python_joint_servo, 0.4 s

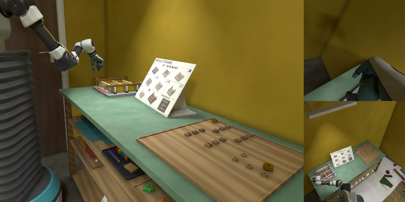R joints 15 29 97 13 -77 28, 515 -432 913, 0 0 -100, 91 -42 0, 22, tips 15 21 124, 15 72 126, 7 43 74, -10 40 66, -22 39 59. Torso joints 395. Base. Camera -1081 -788 1126, 96 -6 -27, -5 -100 5
arm.servo_j([0.254, 0.510, 1.701, 0.221, -1.341, 0.483])
arm.gripper.move(0.022)
arm.move_thumb(0.015, 0.021, 0.124)
arm.move_index(0.015, 0.072, 0.126)
arm.move_middle(0.007, 0.043, 0.074)
arm.move_ring(-0.010, 0.040, 0.066)
arm.move_little(-0.022, 0.039, 0.059)
torso.move(0.395)
base.move(0.000, 0.000, 0.000)

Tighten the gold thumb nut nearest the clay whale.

arm.servo_j([0.275, 0.500, 1.665, 0.219, -1.331, 0.468])
arm.move_little(-0.021, 0.039, 0.059)
base.move(-0.061, 0.019, -0.067)
